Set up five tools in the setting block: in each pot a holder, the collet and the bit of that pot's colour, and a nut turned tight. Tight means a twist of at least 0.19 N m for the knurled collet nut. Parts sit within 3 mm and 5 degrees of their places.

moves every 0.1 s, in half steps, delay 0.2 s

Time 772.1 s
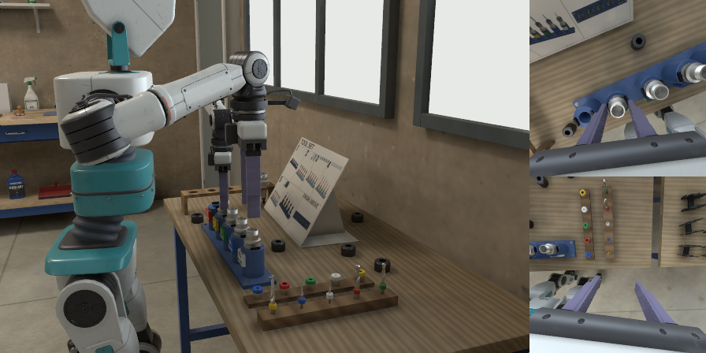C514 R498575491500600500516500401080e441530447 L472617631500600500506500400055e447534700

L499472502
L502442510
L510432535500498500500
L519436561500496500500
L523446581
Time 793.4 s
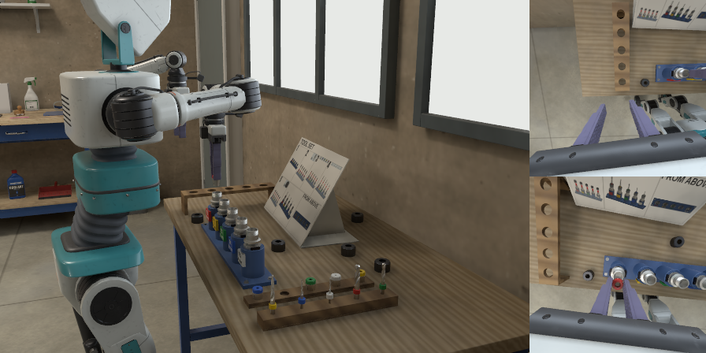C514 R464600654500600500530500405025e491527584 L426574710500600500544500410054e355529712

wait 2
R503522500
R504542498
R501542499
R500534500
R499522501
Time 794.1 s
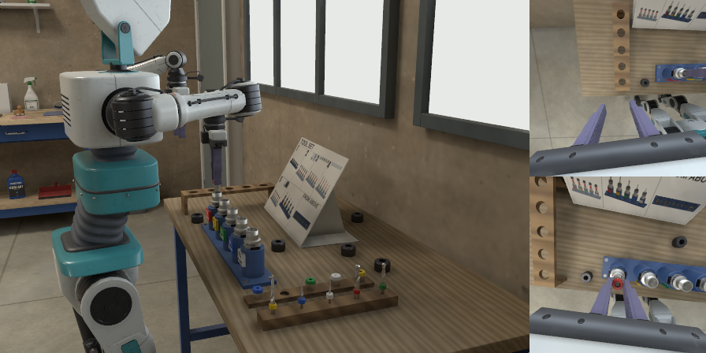C514 R464605654500600500530500405025e491530584 L426574710500600500544500410054e355529712

R500512500
hold
R501502499
hold
hold
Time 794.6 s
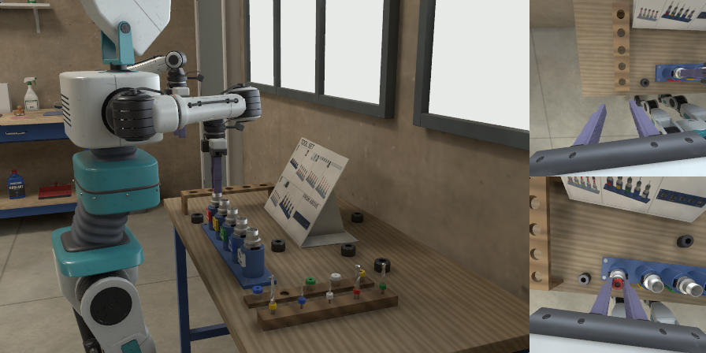C514 R464610654500600500530500405025e491533584 L426574710500600500544500410054e355529712

R501502499500500500521
hold
hold
hold
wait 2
R501484499
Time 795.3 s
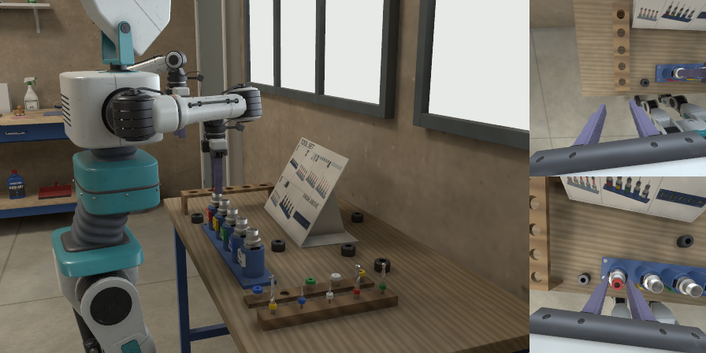C514 R464610653500600500530500405046e491533584 L426574710500600500544500410054e355529712

R507460493
R524450476
R549458450
R568474432
R572488427
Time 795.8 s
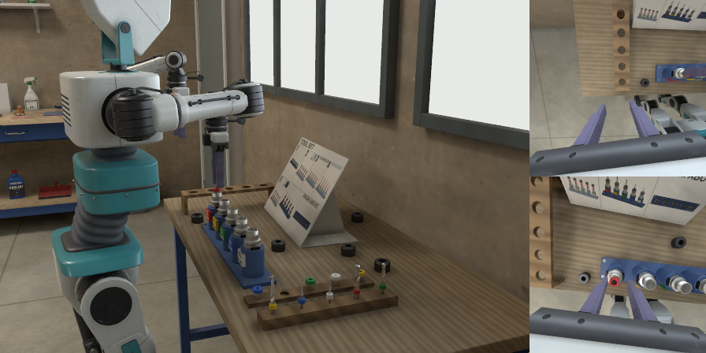C514 R467603651500600500530500405046e494529581 L426574710500600500544500410054e355529712

R572496427
R572502425
R573506423
R573508426
R573508426
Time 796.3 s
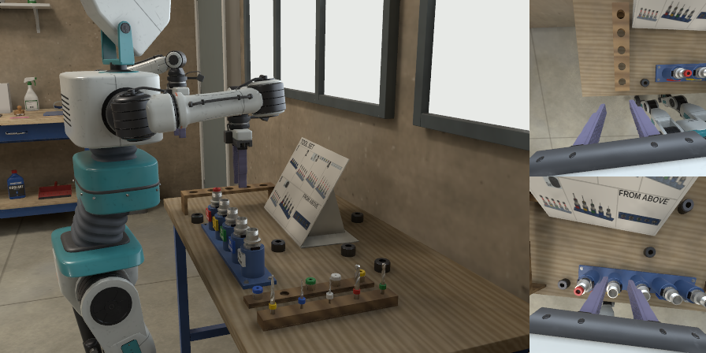C514 R486600631500600501530501405046e507527558 L426574710500600500544500410054e355529712

R572508425
R573510426
R573510426e504500428
R573510426e500498429
R572508427
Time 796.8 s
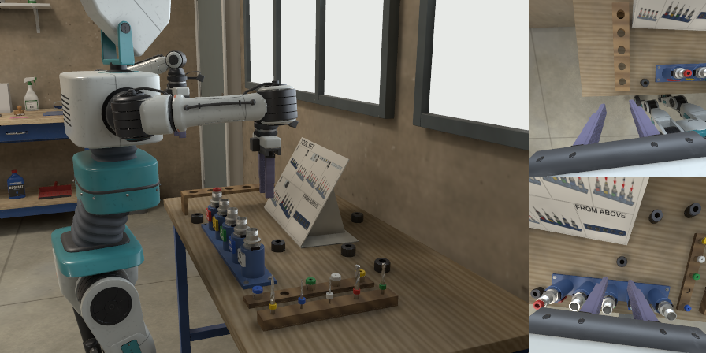C514 R507602610500600501530501405046e512529535 L426574710500600500544500410054e355529712

R572510425
R572510425
R573510426
R573512426
R573514426
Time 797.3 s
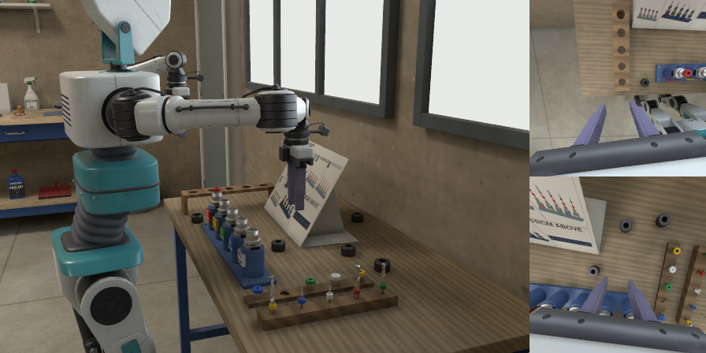C514 R527605590499600501530501405046e510530516 L426574710500600500544500410054e355529712

R572516427
R570520429
R570524429
R569532430e497506486
R566542433
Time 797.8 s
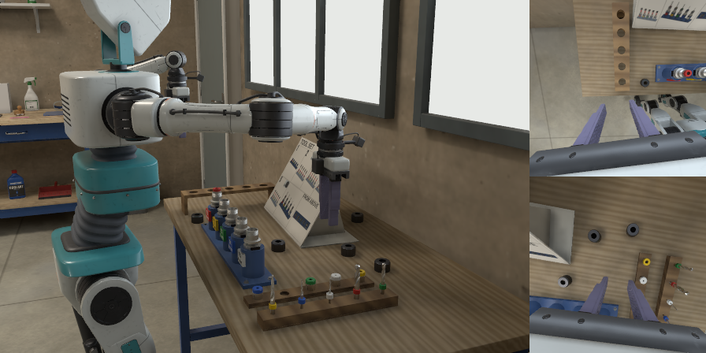C514 R547609569499600500530501405046e508533506 L426574710500600500544500410054e355529712

R556552445
R537560463
R520554481
R507540493
R500522500
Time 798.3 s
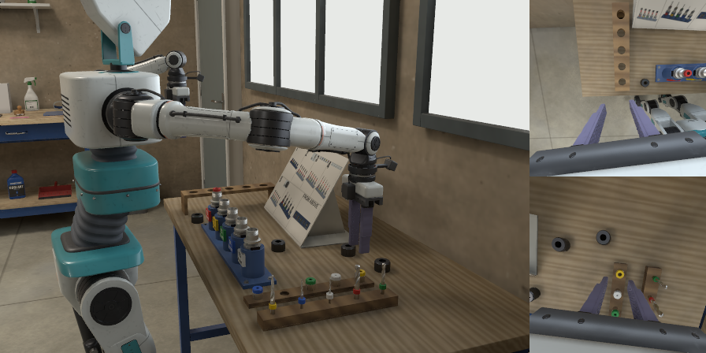C514 R563622553499600500530501405046e507538505 L426574710500600500544500410054e355529712

R499508501
hold
hold
hold
hold
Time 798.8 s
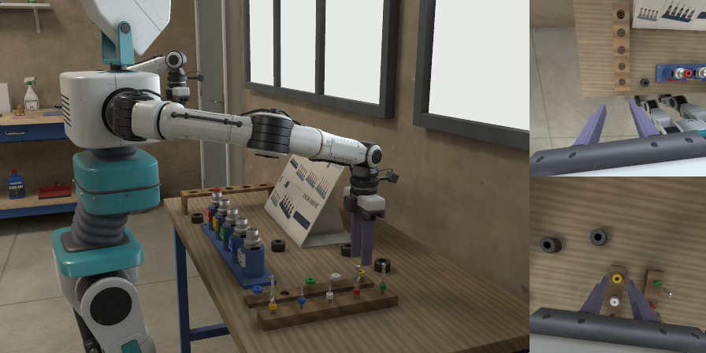C514 R564628552500600500530500405046e508541506 L426574710500600500544500410054e355529712

R501520501
R500540503
R499544501
R500534500
R500524500
R500512500
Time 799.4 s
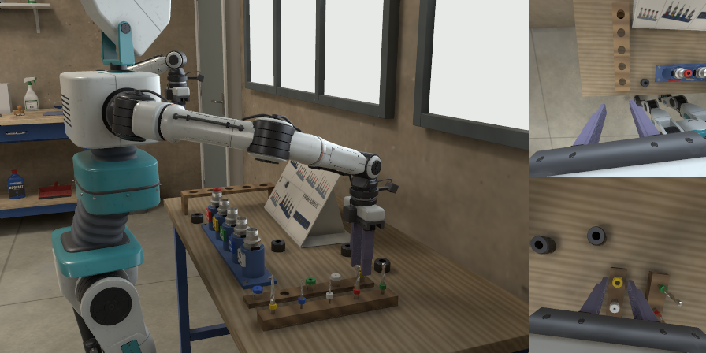C514 R564635553500600500530500405046e508544508 L426574710500600500544500410054e355529712

R500506500
R500502500
hold
R500500500500500500460
R500500500500500500460
R500500500500500500460
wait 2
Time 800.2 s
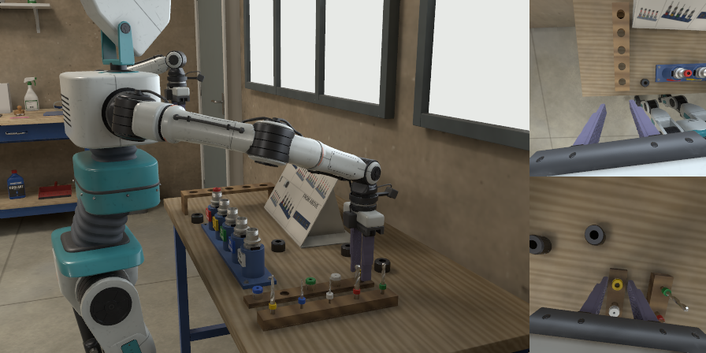C514 R564638552500600500530500405046e508545509 L426574710500600500544500410054e355529712

R500500500500500500473
hold
hold
R500470500
R499438501
R492412509
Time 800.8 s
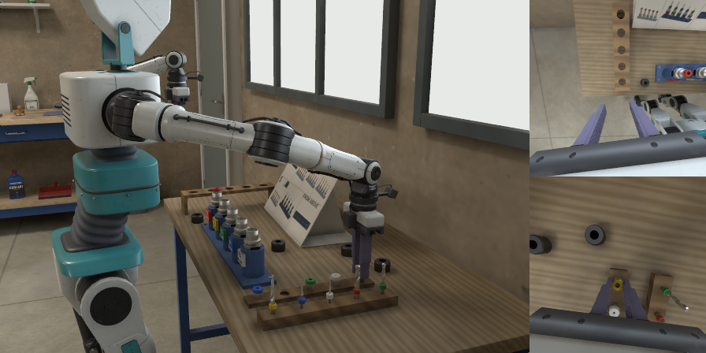C514 R564638552500600500530500405025e508545509 L426574710500600500544500410054e355529712

R481402518
R466408528
R451420542
R437438554e499466499
R428456561
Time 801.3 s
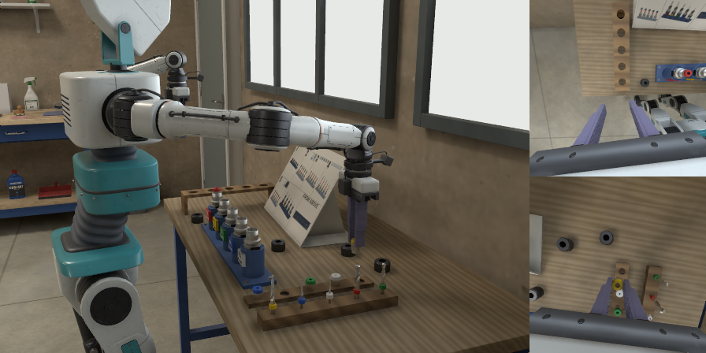C514 R559615556501600500530500405025e507536503 L426574710500600500544500410054e355529712

R422470567
R421478569
R421482569
R422482570
R421482569
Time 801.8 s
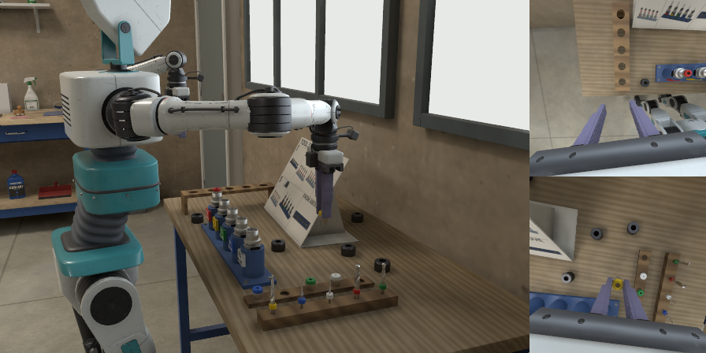C514 R540604573500600500530500405025e507530505 L426574710500600500544500410054e355529712

R421482569
R421482569e510480555
R420482570e508480559
R421482569
R419482567
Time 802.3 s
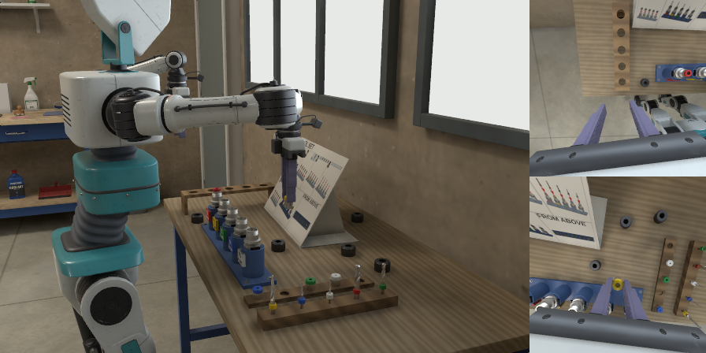C514 R518599592500600500530500405025e510527518 L426574710500600500544500410054e355529712

R421482569
R421482569
R421482569
R420484570
R421492569
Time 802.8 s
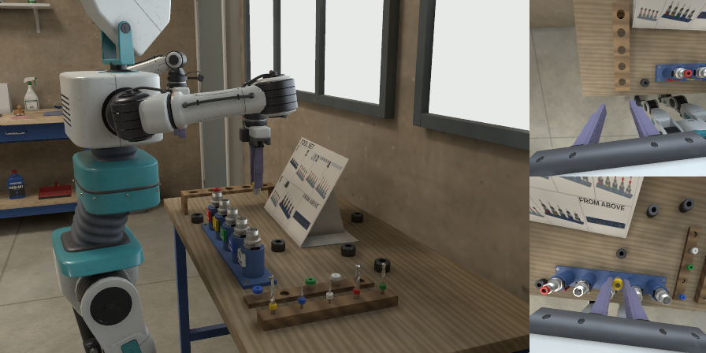C514 R495594611500600500530499405025e511523538 L426574710500600500544500410054e355529712

R424502566e474492582
R439522552
R458538537
R478538518
R495528506
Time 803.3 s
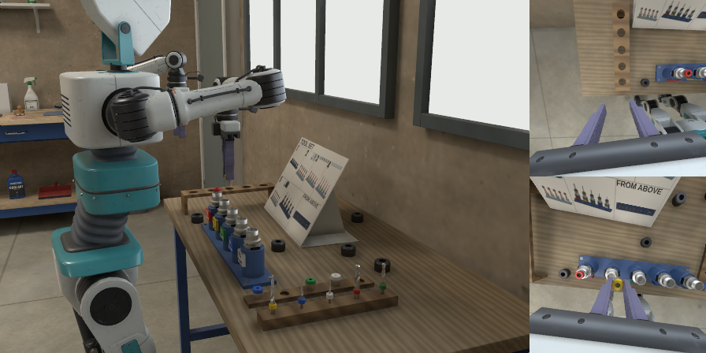C514 R475594629500600499530499405025e505522561 L426574710500600500544500410054e355529712

R500516500
hold
hold
hold
hold
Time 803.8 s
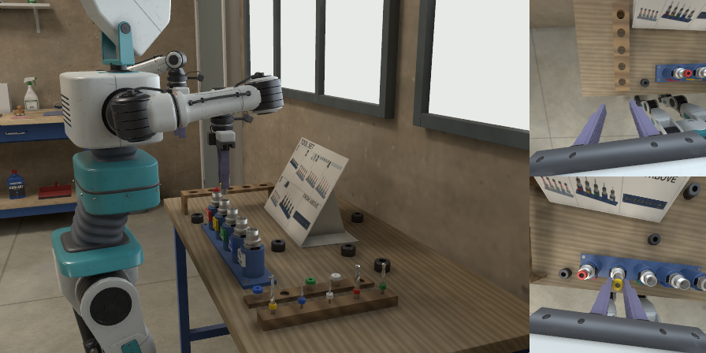C514 R472600631500600500530500405025e504525564 L426574710500600500544500410054e355529712

R501518499
R501538499
R499542499
R500534500
R500522500
R500512500
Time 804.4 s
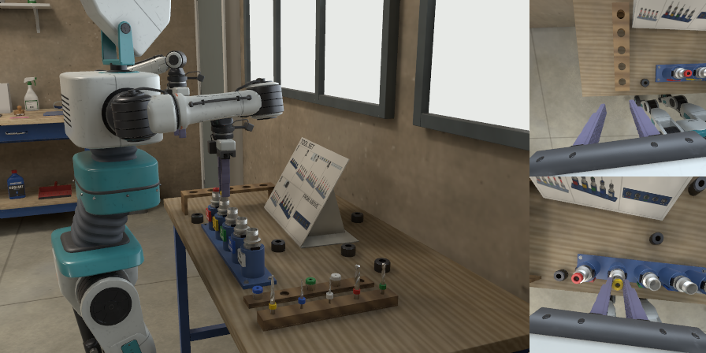C514 R472608631500600500530500405025e504529564 L426574710500600500544500410054e355529712

hold
hold
R500500500
hold
R500500500500500500521
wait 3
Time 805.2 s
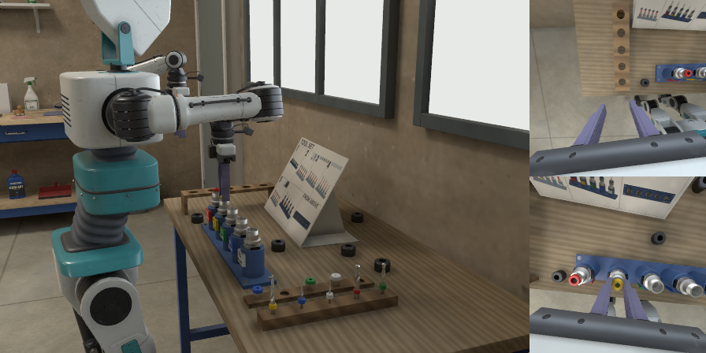C514 R472610631500600500530500405025e504531564 L426574710500600500544500410054e355529712

hold
hold
R501496499
R504474493
R511452483
R529454456
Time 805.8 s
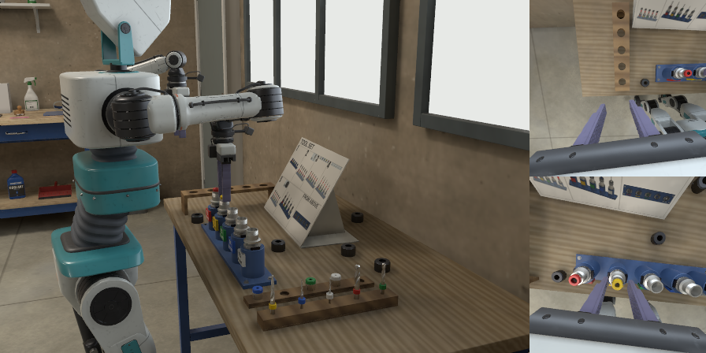C514 R472609631500600500530500405046e504530564 L426574710500600500544500410054e355529712

R546468429
R557484414
R558496412
R557504411499500499500e513496400
R557506411
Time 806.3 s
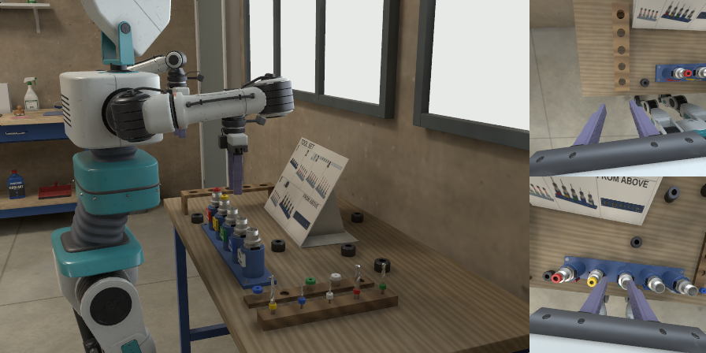C514 R483600614500600501530501405046e510525547 L426574710500600500544500410054e355529712

R558508412
R558512412
R556512413
R556512413
R558514412
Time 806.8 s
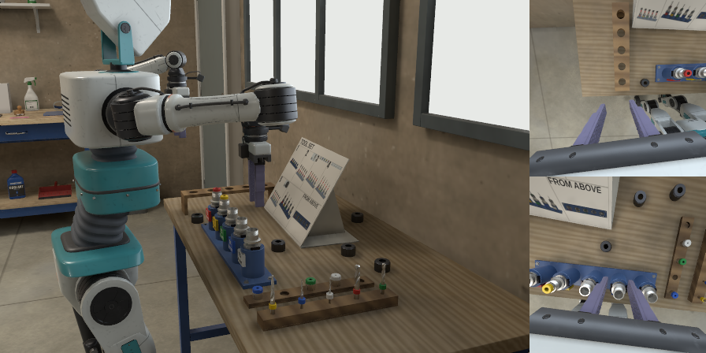C514 R499602590500600501530501405046e510527518 L426574710500600500544500410054e355529712

R558516412e468506419
R557518414e466504428
R557520414
R556524415
R554532417
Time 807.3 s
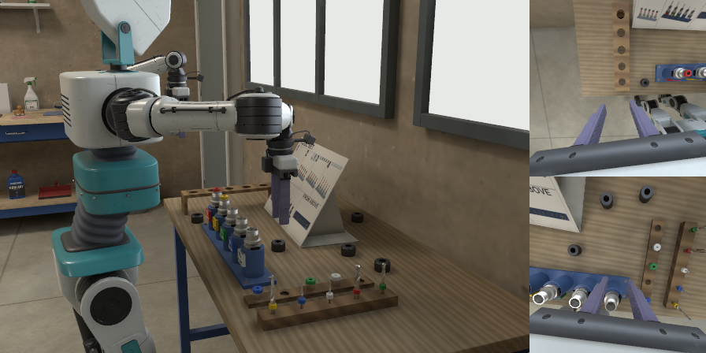C514 R515607566500600501530501405046e502529494 L426574710500600500544500410054e355529712

R554542420
R549550426
R536556446
R523558466
R509548484
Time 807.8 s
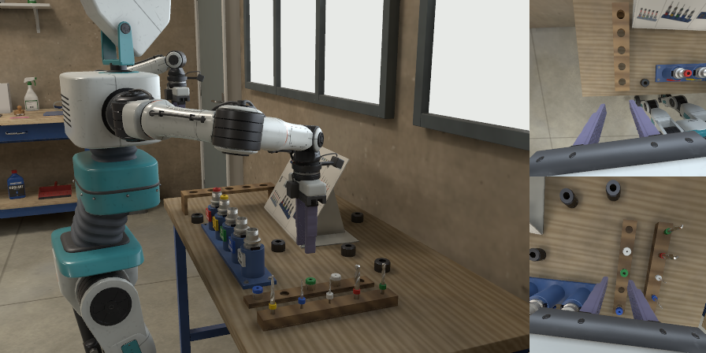C514 R530618544500600500530500405046e493534480 L426574710500600500544500410054e355530712

R503532497
R499514501
R499504501
R500500500
hold
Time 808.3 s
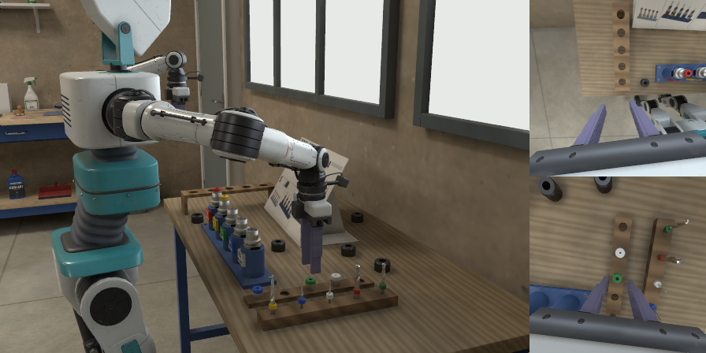C514 R531627541500600500530500405046e493537480 L426574710500600500544500410054e355530712

hold
R501520501e508500510
R501540501e509506511
R500544500e509506511
R500536500e506508508
R501522501
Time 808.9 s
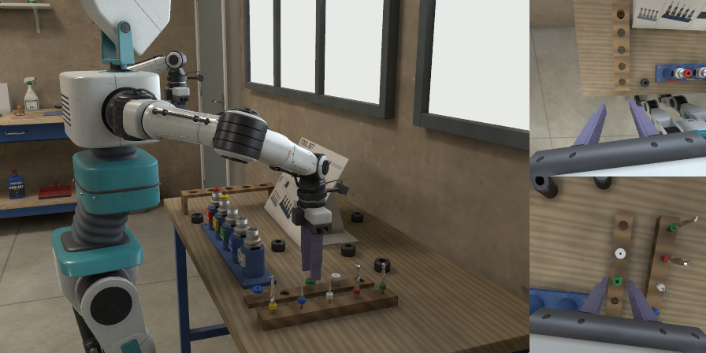C514 R532633541500600500530500405046e494537482 L426574710500600500544500410054e355529712

R500512500
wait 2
R499500501500500500460
R500500500500500500460
R500500500500500500460
hold
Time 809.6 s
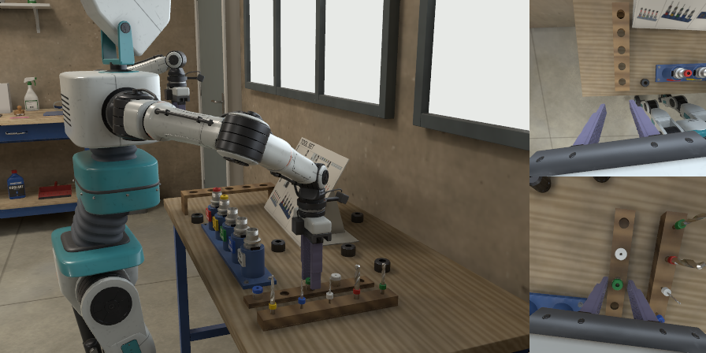C514 R532637541500600500530500404046e495539483 L426574710500600500544500410054e355529712

R500500500500500500465
hold
hold
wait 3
R500470500
R499438501
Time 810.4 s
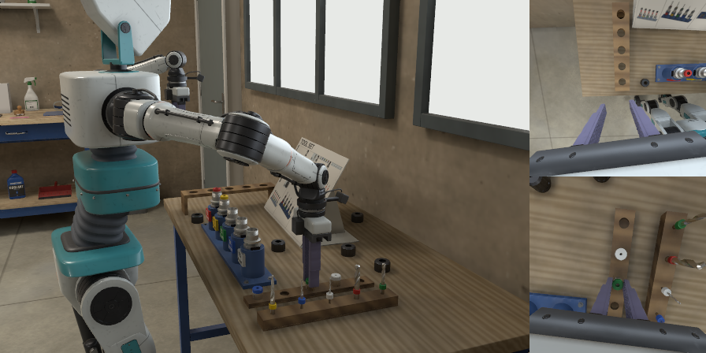C514 R532638541500600500530500405025e495539483 L426574710500600500544500410054e355529712

R492414509
R485404519
R475406534
R463416550
R452434564e521474527
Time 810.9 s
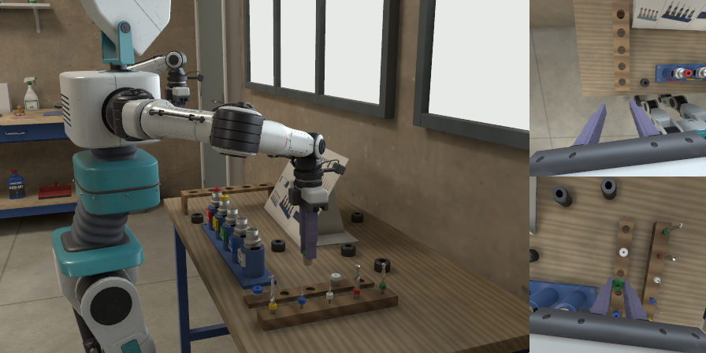C514 R529617544501600500530500404025e493535480 L426574710500600500544500410054e355529712

R445450575
R441462579
R439470582
R437474583
R436474585
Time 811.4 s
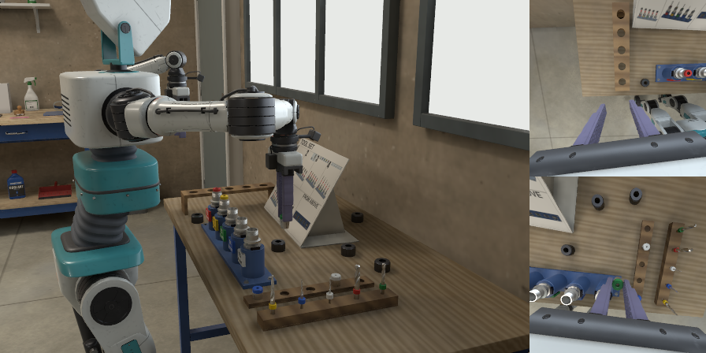C514 R515602563501600500530499405025e499529488 L426574710500600500544500410054e355529712

R437474583e532480581
R436476582e527474587
R437476583
R437476583
R436482585
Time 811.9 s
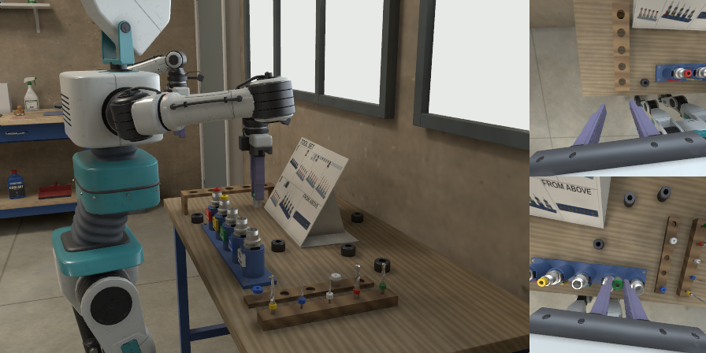C514 R497595587501600499530499404025e508523510 L426574710500600500544500410054e355529712

R439494582
R451516566e498498579
R465534547
R484536523
R496528504
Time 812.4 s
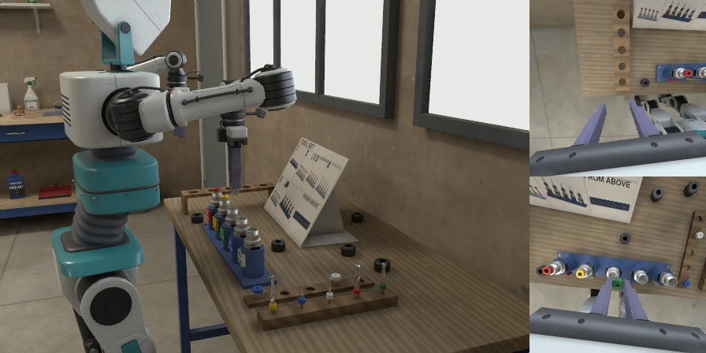C514 R481595607501600499530499404025e510520537 L426574710500600500544500410054e355529712

R500516500
hold
hold
hold
hold
R499520499
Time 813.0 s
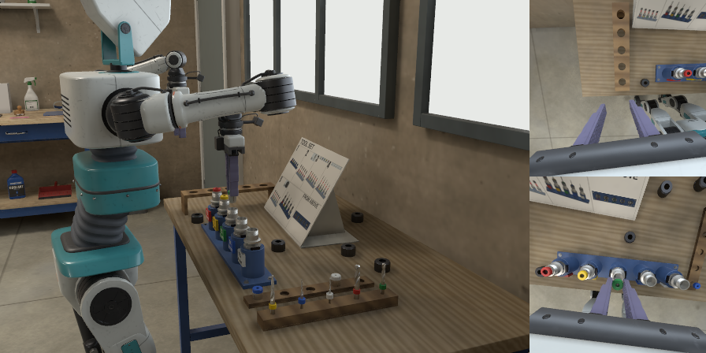C514 R480600609500600500530500405025e510523541 L426574710500600500544500410054e355529712

R499540499
R499542499
R500534500
R500522500
R500512500
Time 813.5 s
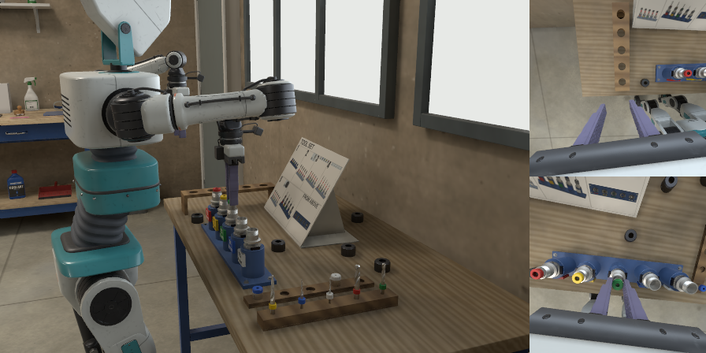C514 R480608609500600500530500405025e511527542 L426574710500600500544500410054e355529712

hold
hold
R500500500500500500521
hold
hold
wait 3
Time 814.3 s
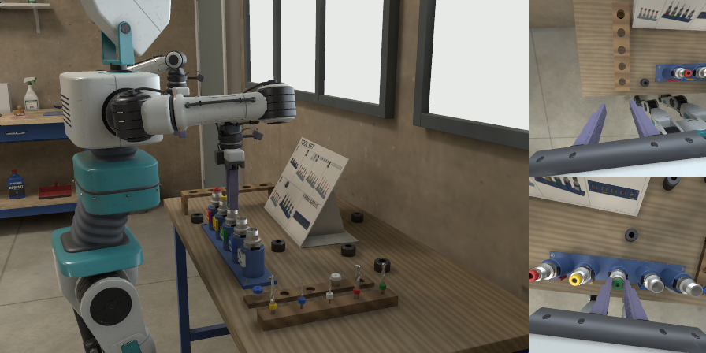C514 R480610609500600500530500405026e511529542 L426574710500600500544500410054e355529712

R501496499
R501474493
R503452481
R512454451
R520470418
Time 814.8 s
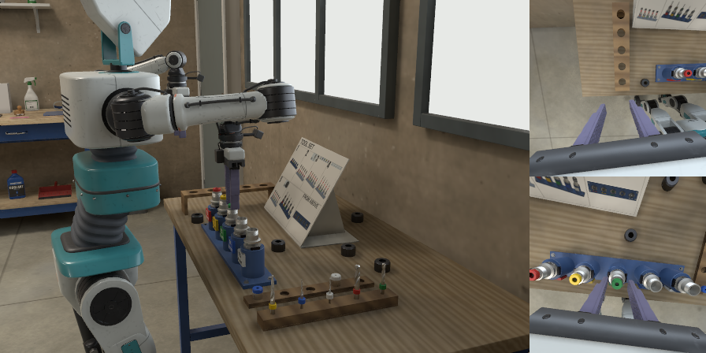C514 R480608608500600500530500404046e511527541 L426574710500600500544500410054e355529712

R524488403e495488393
R525500398
R524508400
R524512400
R525516398
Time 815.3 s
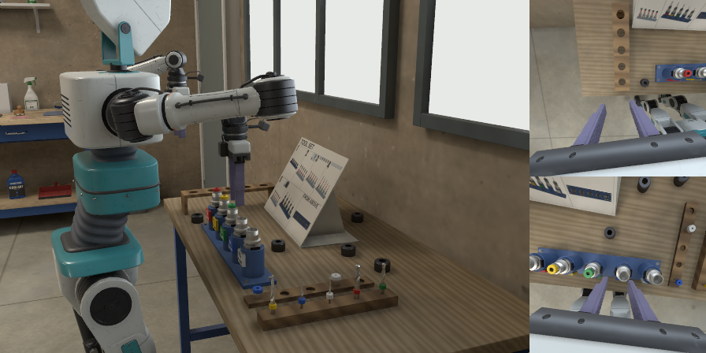C514 R485601587500600501530501405046e510524516 L426574710500600500544500410054e355529712

R524518400
R524520403
R524524403
R524528403
R524534405
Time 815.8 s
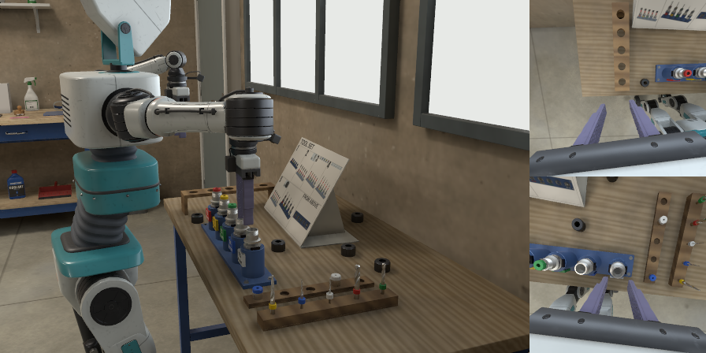C514 R492605559500600501530501405046e496530484 L426574710500600500544500410054e355529712

R522546411
R519554420
R516560441
R510562466
R504548484
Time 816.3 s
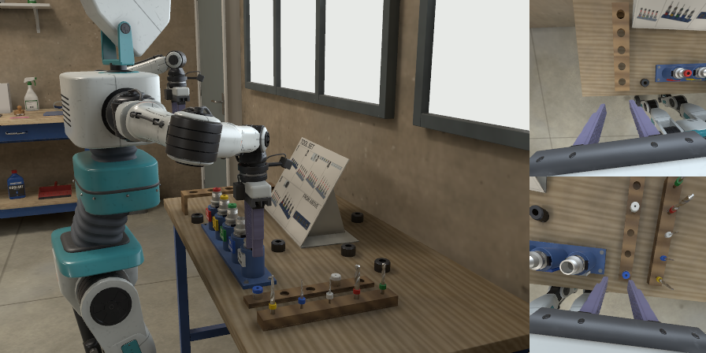C514 R498616534500600501530501405046e474535464 L426574710500600500544500410054e355529712

R501530496
R500514500
hold
R500500500
hold
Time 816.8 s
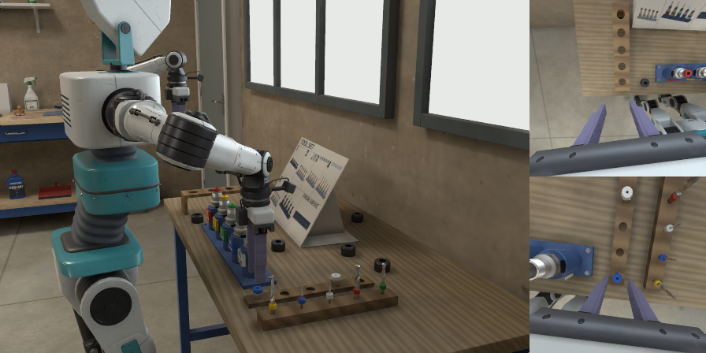C514 R499628530500600500530500405046e473536463 L426574710500600500544500410054e355529712

hold
R501520501
R500540503
R500544503
R500534500
R501522499
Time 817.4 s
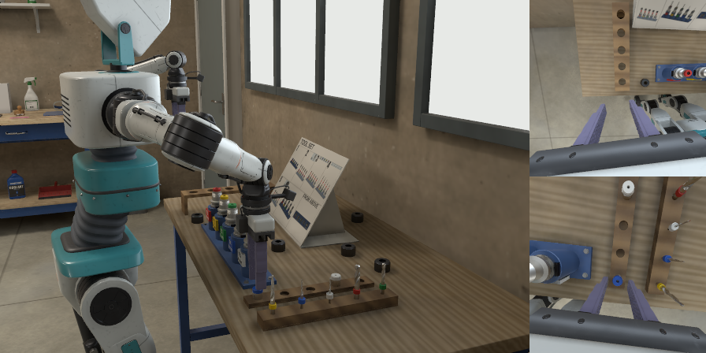C514 R499633530500600500530500405046e475536465 L426574710500600500544500410054e355529712

R500512500
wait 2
R500500500500500500460
R500500500500500500460
R500500500500500500460
hold
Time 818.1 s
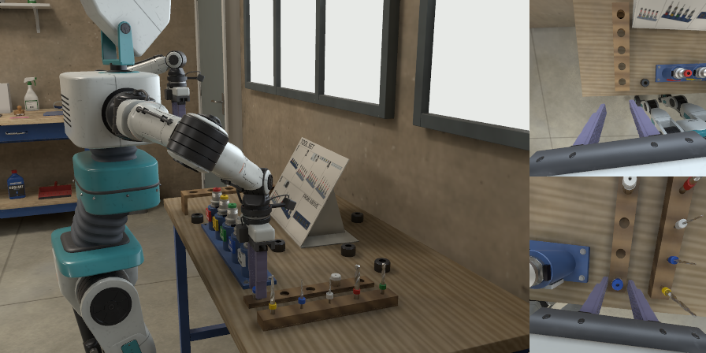C514 R500638530500600500530500405046e477537466 L426574710500600500544500410054e355529712

R500500500500500500467
hold
hold
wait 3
R500470500
R500440503
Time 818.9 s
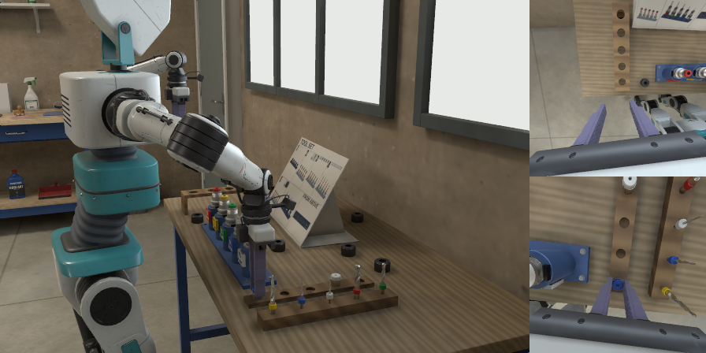C514 R500638530500600500530500405025e477537466 L426574710500600500544500410054e355529712

R498418511
R494406522
R492408539
R488416557
R486428571e566478547 Le501500499
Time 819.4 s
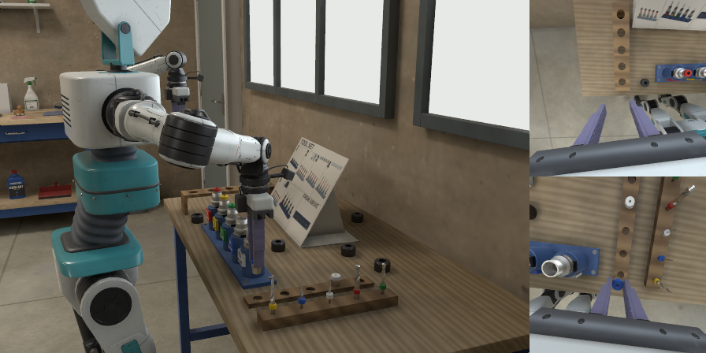C514 R499618533501600500530500404025e473535464 L426574710500600500544500410054e355529712

R484438580e573466559
R483448587
R480458593
R480464596
R480468599
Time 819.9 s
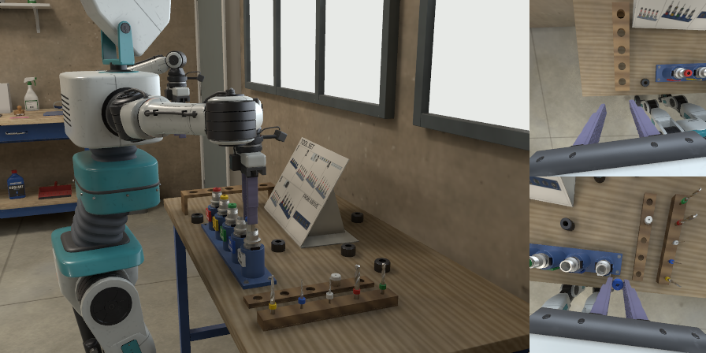C514 R494600555501600499530499405025e490529477 L426574710500600500544500410054e355530712

R480474599
R480486596e540474602
R484508580
R488524557
R494530530
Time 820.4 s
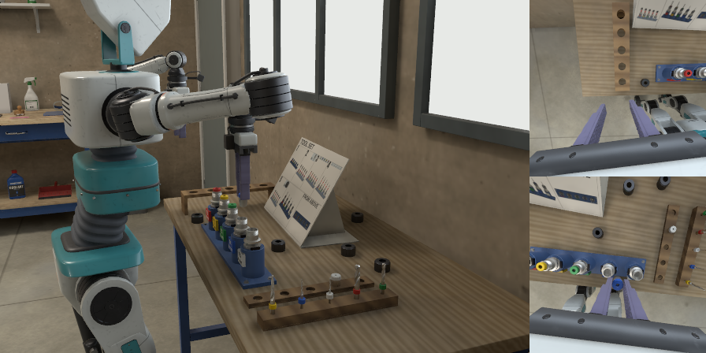C514 R489594581500600499530499405025e507521507 L426574710500600500544500410054e355530712

R499528507
R500516500
hold
hold
hold
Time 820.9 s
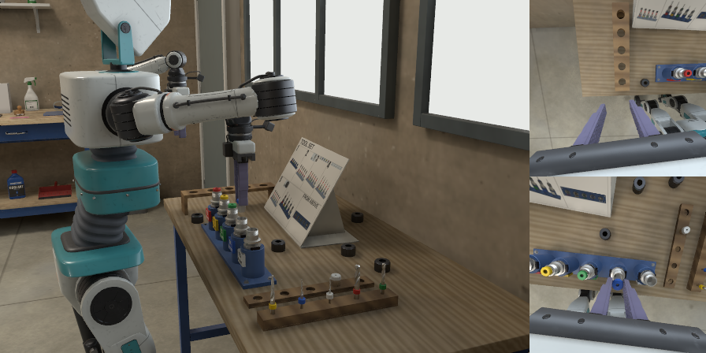C514 R488600587500600500530500405025e510523516 L426574710500600500544500410054e355530712

hold
R500520497
R500540497
R499542499
R500534500
R500522500
R500512500
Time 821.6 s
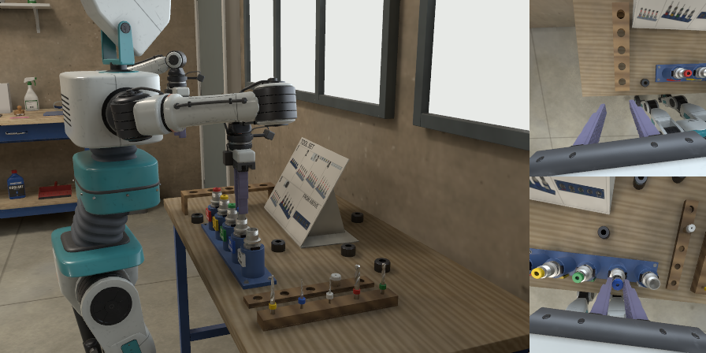C514 R488607586500600500530500405025e510527516 L426574710500600500544500410054e355530712

hold
R500502500
hold
hold
R500500500
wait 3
R500500500500500500521
hold
hold
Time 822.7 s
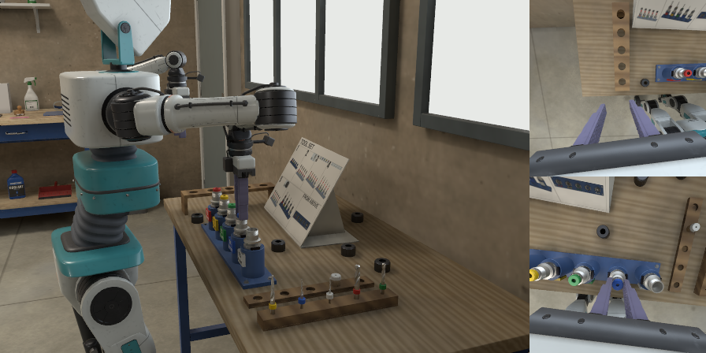C514 R488610586500600500530500405025e510529516 L426574710500600500544500410054e355530712

hold
hold
hold
R501490499
R507466495
R522450485
